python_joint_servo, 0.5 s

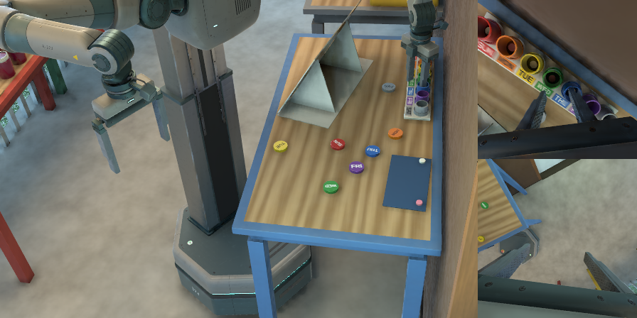R joints 6 110 0 116 111 -87 24, 410 -531 459, 0 0 -100, 0 -100 0, 128. L joints 73 77 -118 104 -108 49 -68, 408 538 39, 0 0 -100, 98 -21 0, 52. Torso joints 880. Base. Camera 1394 -998 1356, -59 44 -67, 67 73 -11
right.servo_j([0.101, 1.924, 0.002, 2.019, 1.935, -1.514, 0.420])
right.gripper.move(0.128)
left.servo_j([1.283, 1.351, -2.052, 1.817, -1.880, 0.857, -1.180])
left.gripper.move(0.052)
torso.move(0.880)
base.move(0.000, 0.000, 0.000)

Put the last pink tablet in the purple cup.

right.servo_j([0.096, 1.925, 0.005, 2.018, 1.936, -1.512, 0.420])
left.servo_j([1.329, 1.357, -2.009, 1.831, -1.835, 0.940, -1.206])
